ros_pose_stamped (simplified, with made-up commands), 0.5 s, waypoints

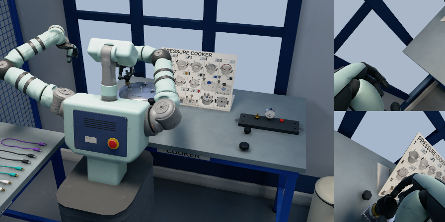R 506 108 1031, 0 -1 -100, 83 -56 1, 24, tips 14 14 91, 14 64 92, 5 37 54. L 463 380 1115, 0 0 -100, -100 0 0, 18, tips 14 -18 91, 14 -60 92, 5 -37 63. Base. Camera -1153 -607 1924, 82 25 -52, 28 -96 -1
right_pose: {position: {x: 0.5059, y: 0.1082, z: 1.0306}, orientation: {x: 0.883, y: 0.469, z: 0.000, w: 0.003}}
right_gripper: {position: 0.0244}
right_thumb: {thumb_x: 0.0141, thumb_y: 0.0136, thumb_z: 0.0906}
right_index: {index_x: 0.0138, index_y: 0.0642, index_z: 0.0916}
right_middle: {middle_x: 0.0053, middle_y: 0.0368, middle_z: 0.0543}
left_pose: {position: {x: 0.4635, y: 0.3797, z: 1.1152}, orientation: {x: -0.707, y: 0.707, z: -0.002, w: 0.000}}
left_gripper: {position: 0.0175}
left_thumb: {thumb_x: 0.0139, thumb_y: -0.0183, thumb_z: 0.0906}
left_index: {index_x: 0.0138, index_y: -0.0600, index_z: 0.0920}
left_middle: {middle_x: 0.0048, middle_y: -0.0367, middle_z: 0.0627}
base: {forward: 0.0000, left: 0.0000, turn_left: 0.000}

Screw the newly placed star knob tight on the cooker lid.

right_pose: {position: {x: 0.5063, y: 0.1071, z: 1.0306}, orientation: {x: 0.520, y: 0.854, z: 0.001, w: 0.001}}
right_thumb: {thumb_x: 0.0131, thumb_y: 0.0136, thumb_z: 0.0906}
right_index: {index_x: 0.0138, index_y: 0.0636, index_z: 0.0914}
right_middle: {middle_x: 0.0053, middle_y: 0.0367, middle_z: 0.0609}
left_pose: {position: {x: 0.4642, y: 0.3775, z: 1.1159}, orientation: {x: -0.707, y: 0.707, z: -0.001, w: 0.001}}
left_thumb: {thumb_x: 0.0131, thumb_y: -0.0180, thumb_z: 0.0906}
left_index: {index_x: 0.0136, index_y: -0.0599, index_z: 0.0920}
left_middle: {middle_x: 0.0048, middle_y: -0.0365, middle_z: 0.0623}
base: {forward: 0.0001, left: 0.0001, turn_left: 0.000}
